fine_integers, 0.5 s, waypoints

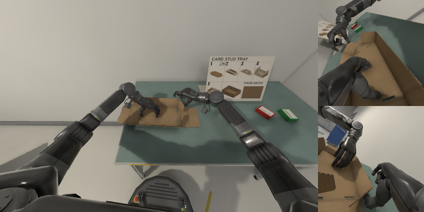R 593 -63 75, 25 52 -82, 36 74 57, 41, tips 14 8 117, 15 85 118, 6 44 74, -10 40 66, -22 39 59. L 494 117 16, -8 -2 -100, -11 99 -1, 79, tips 15 1 124, 21 -94 126, 4 -93 123, -12 -95 122, -28 -94 107. Base. Head 6 46. Camera 94 7 570, 66 8 -75, 11 -99 -1
59278,-6337,7459,6386,28048,8843,4131,1387,799,11681,1474,8508,11803,601,4353,7431,-971,4033,6625,-2154,3881,5925,49410,11724,1624,1694,-30518,181,7947,1478,106,12395,2106,-9373,12573,418,-9310,12321,-1245,-9509,12158,-2765,-9416,10738,0,0,0,1098,7976

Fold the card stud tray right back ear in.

60179,1391,6287,6301,28267,8447,4126,1483,800,11679,1513,8514,11851,602,4356,7461,-975,4039,6556,-2100,3824,5988,49127,12046,268,1714,-30326,-6,7791,1539,-79,12432,2103,-9391,12571,382,-9359,12498,-1250,-9450,12159,-2811,-9581,10712,9,16,1,1095,7976
